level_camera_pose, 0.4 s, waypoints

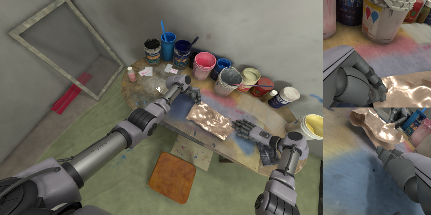R 490 773 164, -11 99 12, -68 -16 72, 31, tips 56 104 75, 30 144 95, 5 155 98, -20 145 97, -45 124 84. L 228 720 372, 43 69 -58, -65 -20 -73, 0, tips 14 -41 125, 21 -51 126, 5 -47 125, -12 -43 56, -28 -40 51. Base. Camera 1248, 0 91 42, 100 0 0
R623693291489599512432484572031t500500500i500500500m500500500r500500500l500500500 L557680343543569442435480427000t500500500i500500500m500500500r500500500l500500500 B500500500

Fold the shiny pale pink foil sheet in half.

R623694290490599511432485572028i500498503m500497502r500499501 L557682343543569442434480427000t502484495i499509496m500504498
